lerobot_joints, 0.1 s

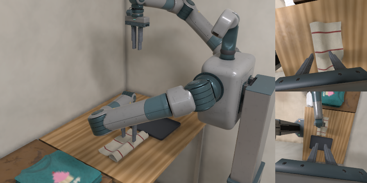R joints 125 16 -91 84 122 -101 -17, 556 -25 583, 1 0 -100, 100 -4 0, 26. L joints 67 30 -89 108 -113 86 -13, 528 100 73, 1 -1 -100, 100 -4 1, 66. Torso joints 872. Base. Camera -277 1184 985, 51 -75 -42, -82 -57 0
{"right_j1.pos": 124.8, "right_j2.pos": 16.0, "right_j3.pos": -91.3, "right_j4.pos": 84.3, "right_j5.pos": 122.3, "right_j6.pos": -100.8, "right_j7.pos": -16.6, "right_grip.pos": 20, "left_j1.pos": 66.8, "left_j2.pos": 29.8, "left_j3.pos": -89.2, "left_j4.pos": 108.1, "left_j5.pos": -113.0, "left_j6.pos": 85.7, "left_j7.pos": -13.2, "left_grip.pos": 52, "t1.pos": 872.1, "forward.pos": 0.0, "left.pos": 0.0, "turn_left.pos": 0.0}

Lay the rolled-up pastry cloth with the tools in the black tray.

{"right_j1.pos": 124.8, "right_j2.pos": 15.9, "right_j3.pos": -91.2, "right_j4.pos": 84.2, "right_j5.pos": 122.4, "right_j6.pos": -100.8, "right_j7.pos": -16.6, "right_grip.pos": 20, "left_j1.pos": 66.8, "left_j2.pos": 29.8, "left_j3.pos": -89.3, "left_j4.pos": 107.8, "left_j5.pos": -113.0, "left_j6.pos": 85.6, "left_j7.pos": -13.3, "left_grip.pos": 54, "t1.pos": 872.1, "forward.pos": 0.2, "left.pos": 0.0, "turn_left.pos": 0.0}
